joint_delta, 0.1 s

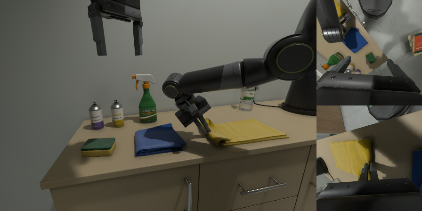R joints 26 0 54 -19 -106 51, 456 -280 28, -41 -39 -83, 59 58 -56, 6. L joints 58 -19 61 -5 -116 26, 598 -42 309, 0 0 -100, 0 100 0, 110. Torso joints 884. Camera 299 244 286, 55 -79 -29, -83 -56 -4

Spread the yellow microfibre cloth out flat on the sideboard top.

R500500500500500500520
